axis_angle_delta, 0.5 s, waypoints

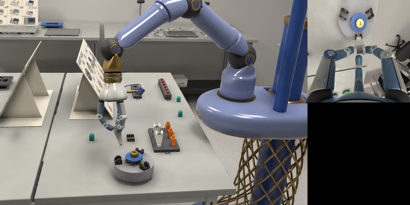R 577 280 987, -3 26 -97, 46 86 21, 21, tips 0 -21 146, 20 12 146, -10 6 142. Base. Camera 621 1336 1526, -15 -91 -39, -99 14 4

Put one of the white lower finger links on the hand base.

position: 0.8 1.2 -2.5; rotation: 0.29 -0.47 0.84 2.0; gripper: 0.6; thumb: 0.0 0.8 -0.3; index: -0.8 -1.0 -0.5; middle: -0.1 0.0 0.0
